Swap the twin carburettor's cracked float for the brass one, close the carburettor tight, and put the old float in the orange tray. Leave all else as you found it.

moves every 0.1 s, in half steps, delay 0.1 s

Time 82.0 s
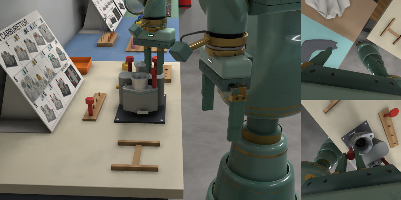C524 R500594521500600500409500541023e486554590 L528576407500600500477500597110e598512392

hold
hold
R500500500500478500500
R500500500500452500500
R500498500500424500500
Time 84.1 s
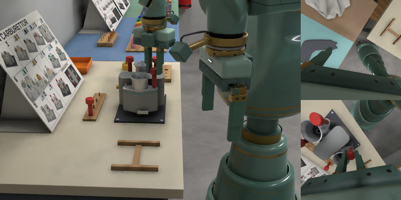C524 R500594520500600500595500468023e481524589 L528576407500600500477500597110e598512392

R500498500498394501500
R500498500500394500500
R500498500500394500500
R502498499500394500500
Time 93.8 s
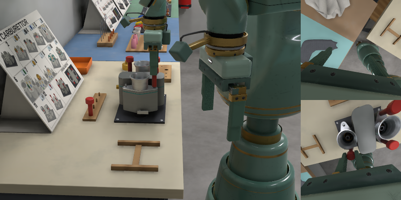C524 R500594521500600500480500598024e483510584 L528576407500600500477500597110e598512392

R503498500500394500500
R503498500500394500500
R503498500500398500500
R503498500500418500500
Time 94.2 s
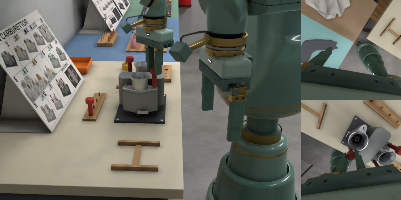C524 R500594520500600500422500562024e484506583 L528576407500600500477500597110e598512392

R500498500500440500500
R500496500500468500500
R500494500500490500500
R500494500
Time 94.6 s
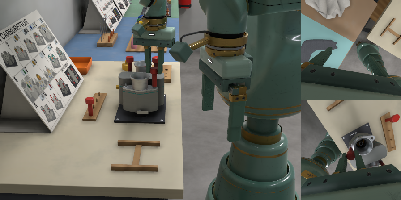C524 R500593520500600500404500530024e484504582 L528576407500600500477500597110e598512392

R500494500
hold
hold
hold
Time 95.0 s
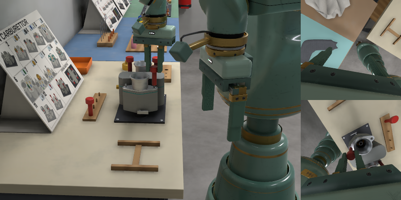C524 R499593520500600500404500529024e484504582 L528576407500600500477500597110e598512392

R500488500
R502474499500502500500
R503464500500504500500
R500462503500508500500
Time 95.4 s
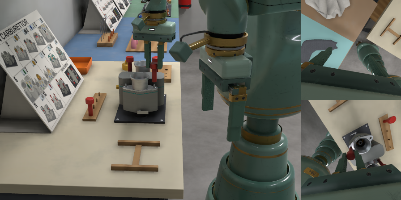C524 R500588520500600500405500531024e485501584 L528576407500600500477500597110e598512392

R495468504502514499500
R488478504502522499500
R479486506500530500500
R470492507500534500500
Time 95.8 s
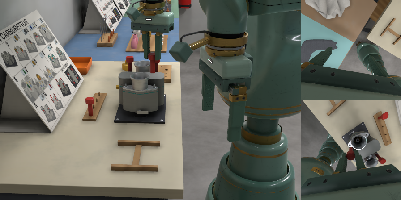C524 R497583521500600500411500546024e486498586 L528576407500600500477500597110e598512392

R468496507500534500500
R469498508500534500500
R468498507500534500500
R468500507501532502500
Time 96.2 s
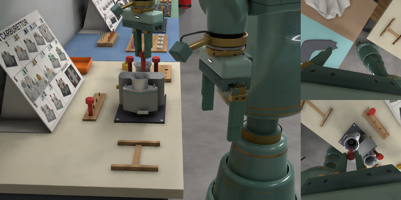C524 R490582523501600500426500567024e486500589 L528576407500600500477500597110e598512392

R468502507500532503500
R468500507498532501500
R466500508500532500500
R464500509500532500500
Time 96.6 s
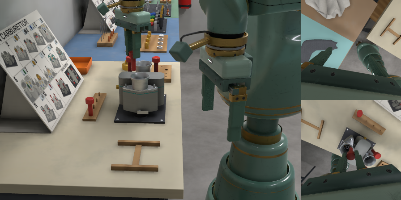C524 R481583524500600500447500585024e485501591 L528576407500600500477500597110e598512392

R466500511500532500500
R466500511500532500500
R464500509500532500500
R463502508501532502500
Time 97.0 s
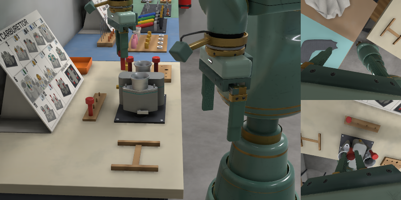C524 R475583526501600500466500594024e485502593 L528576407500600500477500597110e598512392

R462504509500532503500
R463504510498532501500
R463506510500534500500
R460512507500534500500
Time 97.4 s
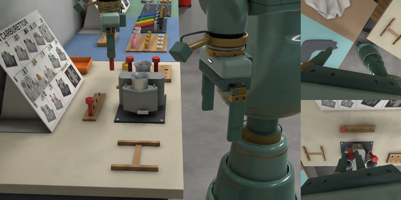C524 R465584529501600500494500600024e484504594 L528576407500600500477500597110e598512392

R456524508500532500500
R454536512501534502500
R457546512500534503500
R460550510498532501500
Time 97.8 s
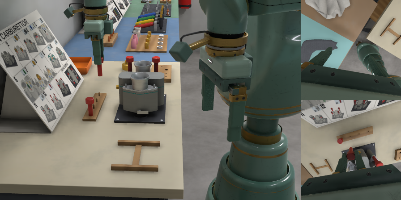C524 R457592530500600500517500599024e483510593 L528576407500600500477500597110e598512392

R472554506498530501500
R485554504500528500500
R496548501501524502500
R500540500500518503500
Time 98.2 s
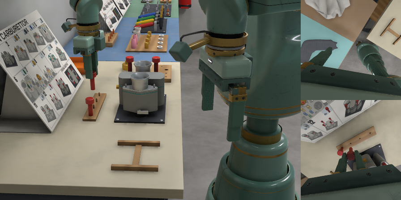C524 R452603531501600500537499593024e481518590 L528576407500600500477500597110e598512392

R501530502498512501500
R501522502500508500500
R500512500
hold
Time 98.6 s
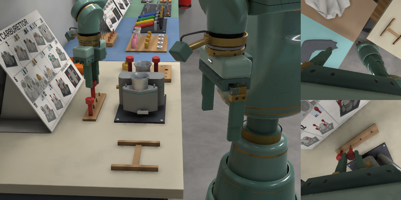C524 R452608531500600500543500590024e481522590 L528576407500600500477500597110e598512392

hold
hold
R501502502
R500506500
R500512500
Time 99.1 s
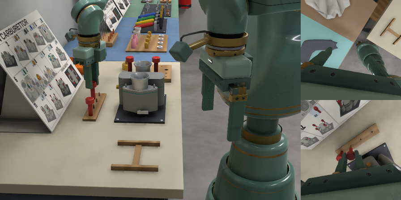C524 R452609531500600500543500590024e481522590 L528576407500600500477500597110e598512392

R500516500
R502518499
R502518499
R501518502
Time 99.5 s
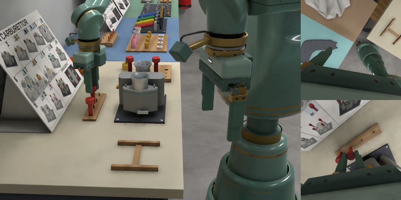C524 R452614531500600500543500590024e481525589 L528576407500600500477500597110e598512392

R501518502
R500514500
R500508500
hold
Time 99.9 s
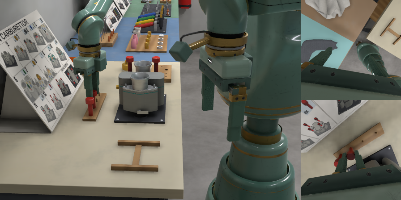C524 R452616531500600500543500590024e481527588 L528576407500600500477500597110e598512392

R501502502499500498514
hold
hold
R502498499
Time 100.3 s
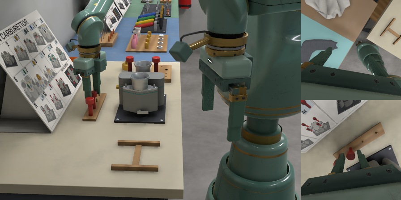C524 R452617531501600500543500590038e481527588 L528576407500600500477500597110e598512392

hold
hold
hold
R500484500500502500500
R500468500500504500500
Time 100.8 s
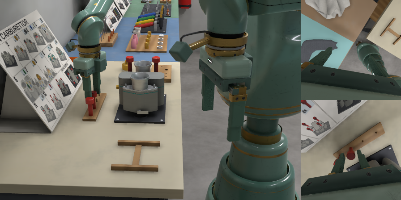C524 R452615531501600500544500590038e481527588 L528576407500600500477500597110e598512392

R501454502500512500500
R502444503500524500500
R506438505500546500500
R512436509500568500500
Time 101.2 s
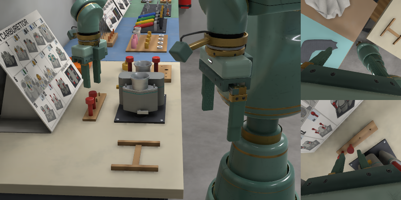C524 R453604532501600500561500579038e481519592 L528576407500600500477500597110e598512392

R517442512500586500500
R521448514500598500500
R521456514500602500500
R519466516502600499500
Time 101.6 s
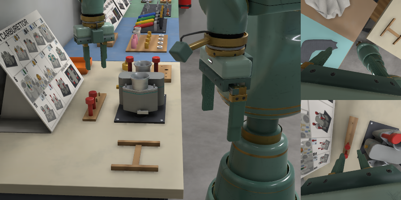C524 R457592535500600499599500512038e483513598 L528576407500600500477500597110e598512392

R518478514502594499500
R520486513500590500500
R520492513500588500500
R520492513500586500500
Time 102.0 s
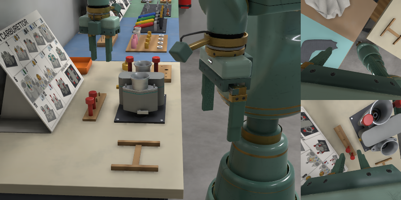C524 R461589537500600500585500447038e484512603 L528576407500600500477500597110e598512392

R521492514500586500500
R521494514500586500500
R522496516499586498500
R522496516499584498500
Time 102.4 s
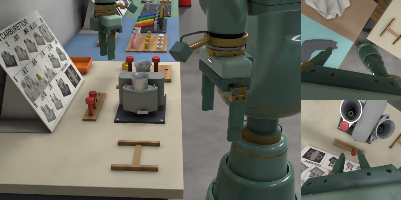C524 R466588541499600499535500406038e485513608 L528576407500600500477500597110e598512392

R522496516502586499500
R522496516502586499500
R522496516500586500500
R523496518500586500500
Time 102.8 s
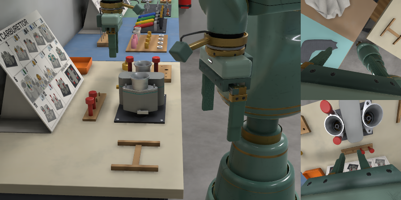C524 R470587544500600500479500402038e486515613 L528576407500600500477500597110e598512392

R526498518500586500500
R529502518500586500500
R530502517500586500500
R530502520502586499500e508510521
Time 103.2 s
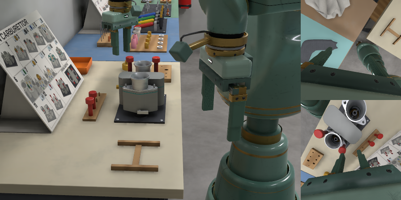C524 R476587548499600500424499435038e488519618 L528576407500600500477500597110e598512392

R526502518500584497500
R522504513500586500500
R513510508500586500500
R505512504500582500500
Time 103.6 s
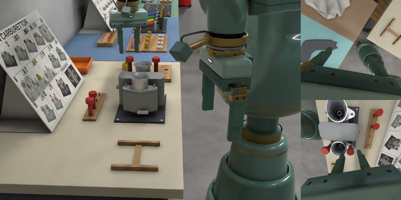C524 R480588551500600500400500495038e489522621 L528576407500600500477500597110e598512392

R501514502500568500500e498516501
R501516502500554500500
R500514500500546500500e500528500
R499514498500544500503e505576504
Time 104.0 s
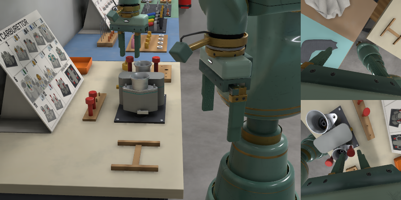C524 R480592551500600501409499542038e489527622 L528576407500600500477500597110e598512392

R502518499500542500500e514618502
R501520502500538500496e519610498
R500512503500522500500
R501504502500506500493
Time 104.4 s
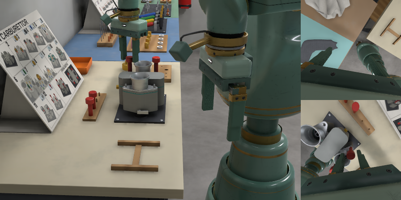C524 R480595551500600500421500561029e492546622 L528576407500600500477500597110e598512392

hold
R502498499500500500493
hold
R500498500500498500493
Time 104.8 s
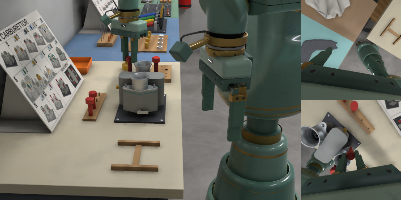C524 R480595551500600500421500561024e492546622 L528576407500600500477500597110e598512392

hold
hold
hold
R500498500500486500500
R500498500500468500500
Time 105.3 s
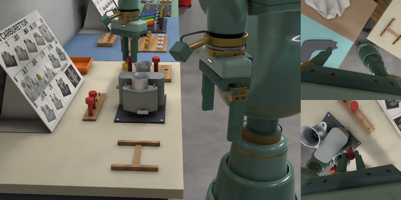C524 R480595551500600500420500560023e492546622 L528576407500600500477500597110e598512392

R500498500500450500500
R500498500500434500500
R500498500500416500500
R502498499500402500500
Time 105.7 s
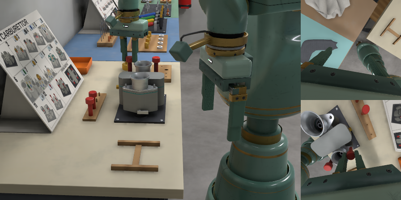C524 R480595551500600501401500512023e491542622 L528576407500600500477500597110e598512392

R502498499500396500500
R502498499500394500500
R502498499500394500500
R502498499500394500500
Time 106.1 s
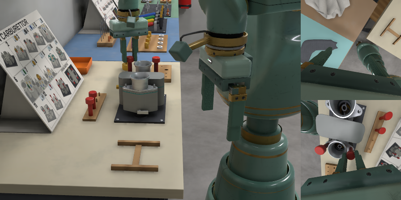C524 R480595551500600500416500446023e490537622 L528576407500600500477500597110e598512392

R502498499500394500500
R502498499500394500500
R502498499500394500500
R503498500500394500500
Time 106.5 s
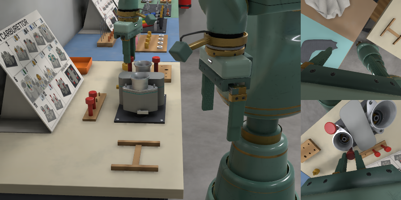C524 R480595550500600500480500402023e489532622 L528576407500600500477500597110e598512392

R503498500500394500500
R503500500500394500500
R503500500500394500500
R503498500500396500500
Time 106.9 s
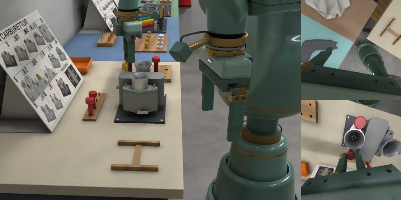C524 R480595550500600500557500418023e489527621 L528576407500600500477500597110e598512392

R503498500500396500500
R501498502500394500500
R501498502500394500500
R501498502500394500500
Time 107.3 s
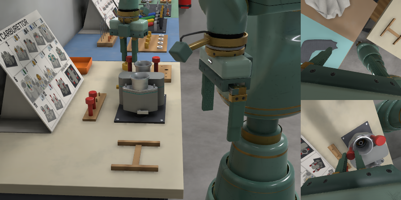C524 R480595550500600500599500483023e489523620 L528576407500600500477500597110e598512392

R501498502500394500500
R501498502500394500500
R501498502500394500500
R500498500500394500500
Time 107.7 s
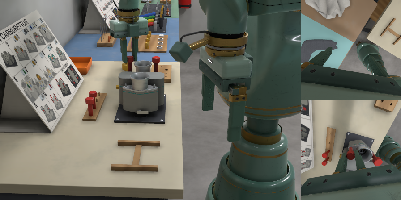C524 R481595550500600500580500560023e489519619 L528576407500600500477500597110e598512392

R500498500500394500500
R500498500500394500500
R498498501500394500500
R498498501500394500500
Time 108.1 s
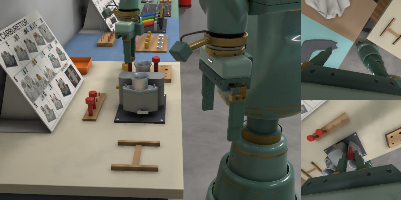C524 R481595551501600500513500599023e489515618 L528576407500600500477500597110e598512392

R499498498500396500500
R499498498500398500500e500476490
R499498498500408500500
R499498498500424500500
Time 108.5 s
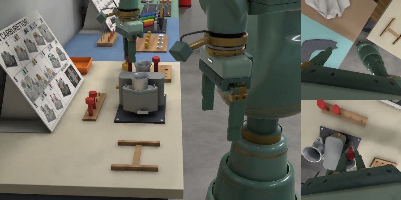C524 R480595551501600500440500580023e489510616 L528576407500600500477500597110e598511392

R499498498498444501500
R499498498498460501500
R500498497500478500500
hold
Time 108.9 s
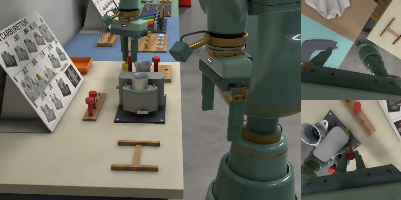C524 R480595551501600500414500551023e489509616 L528576407500600500477500597110e598512392

hold
R500498497498500501514
R500498497498500501513
R499498498500502500500
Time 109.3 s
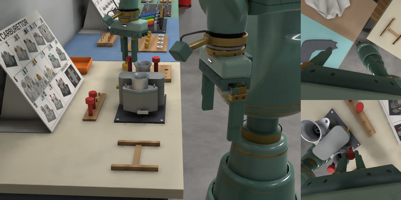C524 R480594551500600500413500550037e489509616 L528576407500600500477500597110e598512392

R500500500
R501500502500504500500
R501500502500522500500
R500500500500546500500
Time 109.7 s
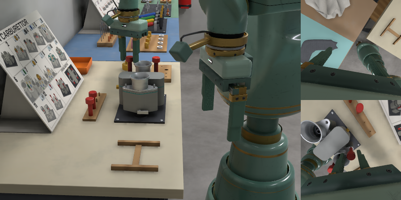C524 R480594550500600500417500556036e489509616 L528576407500600500477500597110e598512392

R500500500500574500500
R501498502500594500500
R501498502500604500500
R501500502500606500500
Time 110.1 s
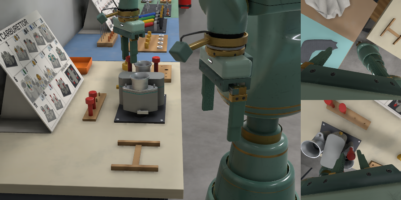C524 R480594551500600500459500591036e489512617 L528576407500600500477500597110e598512392

R500500500500606500500
R502500499500604500500
R502498499500604500500
R500500500500606500500
